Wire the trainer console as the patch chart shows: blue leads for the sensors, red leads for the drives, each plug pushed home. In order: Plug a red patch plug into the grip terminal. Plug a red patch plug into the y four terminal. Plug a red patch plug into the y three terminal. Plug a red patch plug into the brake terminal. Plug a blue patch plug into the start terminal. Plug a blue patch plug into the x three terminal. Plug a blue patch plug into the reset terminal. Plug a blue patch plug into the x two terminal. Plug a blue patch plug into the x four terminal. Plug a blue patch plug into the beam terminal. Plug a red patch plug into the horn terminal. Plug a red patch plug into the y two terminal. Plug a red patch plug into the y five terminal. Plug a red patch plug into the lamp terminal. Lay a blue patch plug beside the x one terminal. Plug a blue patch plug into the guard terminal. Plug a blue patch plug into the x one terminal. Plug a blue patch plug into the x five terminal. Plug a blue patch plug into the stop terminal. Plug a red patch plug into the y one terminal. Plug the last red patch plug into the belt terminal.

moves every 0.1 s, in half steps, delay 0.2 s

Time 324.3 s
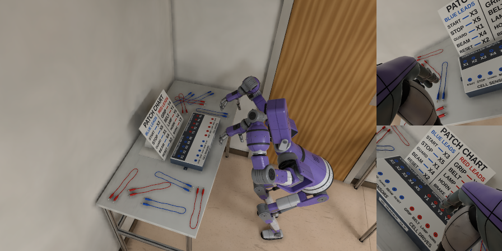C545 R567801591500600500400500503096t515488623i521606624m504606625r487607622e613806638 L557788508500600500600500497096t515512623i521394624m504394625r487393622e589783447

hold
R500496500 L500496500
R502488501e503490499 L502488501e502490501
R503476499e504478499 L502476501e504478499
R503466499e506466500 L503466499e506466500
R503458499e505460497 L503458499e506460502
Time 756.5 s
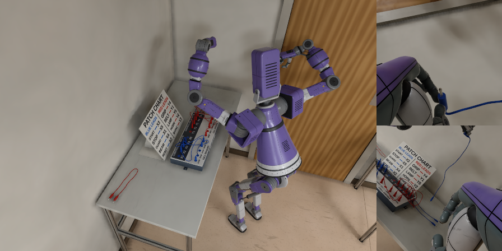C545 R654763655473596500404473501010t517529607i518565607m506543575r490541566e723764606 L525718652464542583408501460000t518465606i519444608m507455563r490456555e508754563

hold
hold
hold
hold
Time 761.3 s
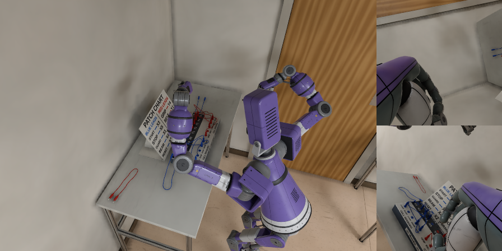C545 R606765572474596492407473476010t517529607i518565607m506543575r490541566e685764542 L483719536443543570422500437000t517460607i519448608m507457573r490459566e490754442

Lt501493496i501508496
Lm500500497r500500497
Lm500500497r500500497
Lt501493496m500500497r500500497
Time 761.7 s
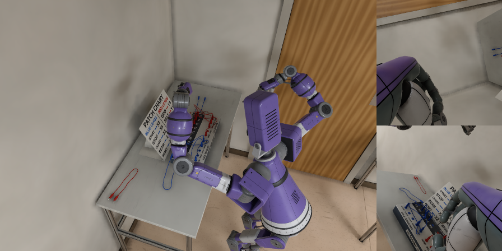C545 R606764570474596493407473476010t517529607i518565607m506543575r490541566e685764541 L482718533443542571422501437000t517460606i519450607m507457571r490459563e490754442

Lm500500497r500500497
Lt501492496m500500497r500499497
Lm500500497
Lm500500497r500499498
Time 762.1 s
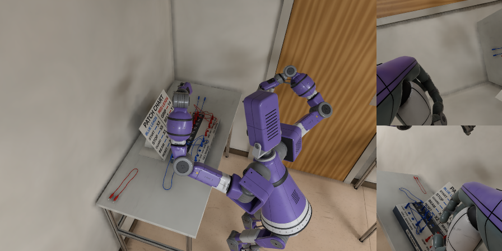C545 R606763569474596493407473476010t517529607i518565607m506543575r490541566e685764541 L482718532443542571422501437000t517460606i519450608m507457567r490459560e490754442

Lm500499498r500499498
Li501506496m500499498
L490500486498500499500t502491495i502507495r500499499
L476500464497498497500t502490494i502508494m500499499
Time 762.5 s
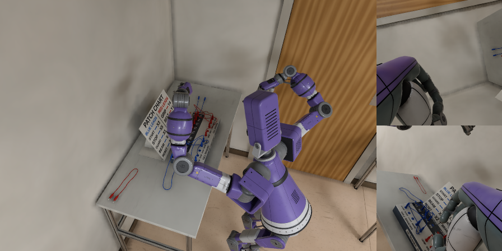C545 R606763569474596493407473476010t517529607i518565607m506543575r490541566e685764541 L482718532443542571422501437000t517460606i519450608m507456564r490458557e490754442

L458498431496494494500t502489494i502509494
L442498404492492493500t502489493
L435498393488490492500
L432500390487488489500
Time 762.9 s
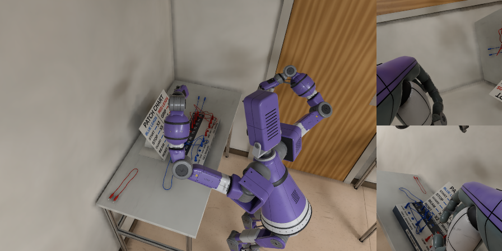C545 R606764570474596493407473476010t517529607i518565607m506543575r490541566e685764541 L476718523442545568424501435000t517460606i519450607m507455563r490457556e489754438

L437512394486486487500
L442528398484484484500e496502442
L453554408482484483500e495520435
L461580417483482482500
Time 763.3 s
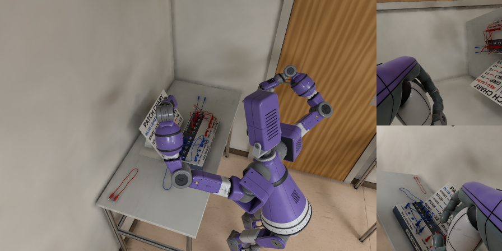C545 R606763570474596493407473476010t517529607i518565607m506543575r490541566e685764541 L463720500441556559430501429000t517460606i519450607m507455563r490457556e488754426

L477602444484482480500
L493614470482482479500
L510622491482480477500
L519622500483480475500
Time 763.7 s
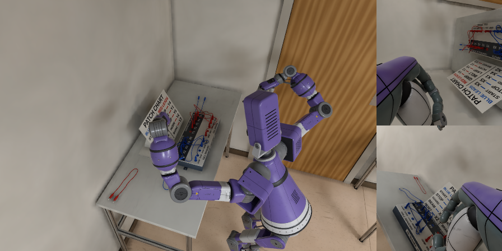C545 R606763569474596493407473476010t517529607i518565607m506543575r490541566e685764541 L456737485443569544439501421000t517460606i519450607m507455563r490457556e486761413

L523622506485480476500e504552463
L525624508486480474500e506546464
L530620510487480475500
L541620510488482473500
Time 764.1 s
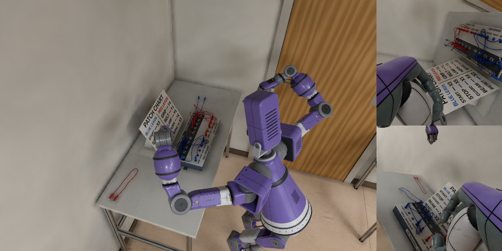C545 R606763569474596493407473476010t517529607i518565607m506543575r490541566e685764541 L461763485450582528452500413000t517460606i519450607m507455563r490457556e486773405

L551612513490482473500
L558612515488482473500
L568606517490482473500
L576598517492482474500
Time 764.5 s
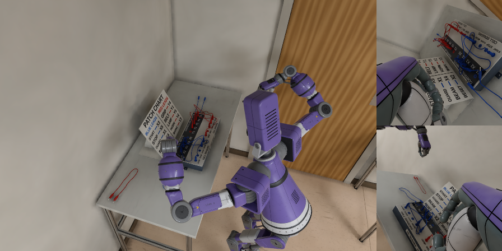C545 R606763569474596493407473476010t517529607i518565607m506543575r490541566e685764541 L470788487464592514464501407000t517460606i519450607m507455563r490457556e488782399

L577600516493482477500
L570606517495482477500e510534491
L557612513495484477500e512536489
L544618508497486478500e515540488
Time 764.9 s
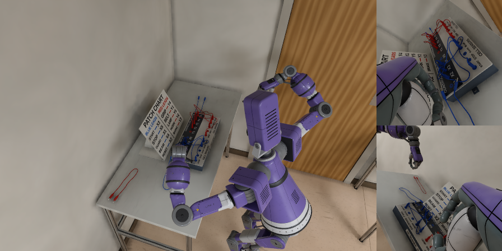C545 R606763570474596493407473476010t517529607i518565607m506543575r490541566e685764541 L486809489479598505477500403000t517460606i519450607m507455563r490457556e489790397

L530622506498488480500
L519626506499488483500
L511622504498490487500
L506610502499492491500
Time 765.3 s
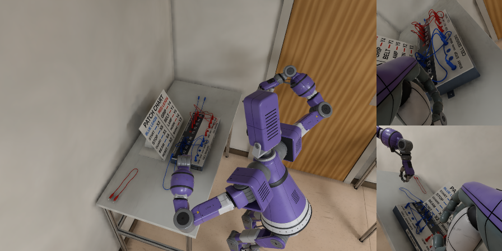C545 R606763569474596493407473476010t517529607i518565607m506543575r490541566e685764541 L494834491493600501487500401000t517460606i519450607m507455563r490457556e492798395

L501592498500496494500
L499572497
L504558499
L512548502500500500500
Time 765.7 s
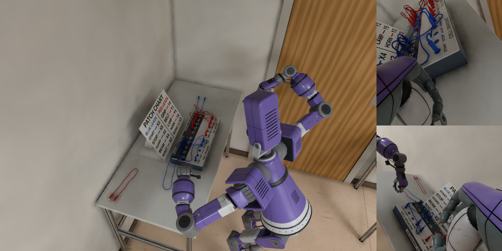C545 R606763570474596493407473476010t517529607i518565607m506543575r490541566e685764541 L496855491500600500491500400000t517460606i519450607m507455563r490457556e496807394

L517538499499498496500
L518530498499498491500
L518524498498500480500
L515520499499500472500
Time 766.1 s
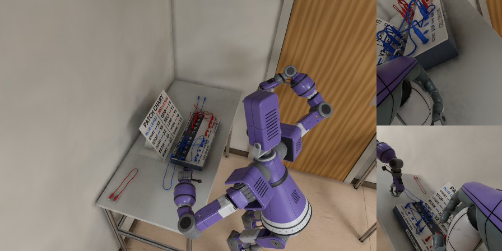C545 R606763570474596493407473476010t517529607i518565607m506543575r490541566e685764541 L498864491502600500492500400000t517460606i519450607m507455563r490457556e498811394

L513516500498500463500
L513512500496500456500
L511508499495500452500
L508506501496500450500
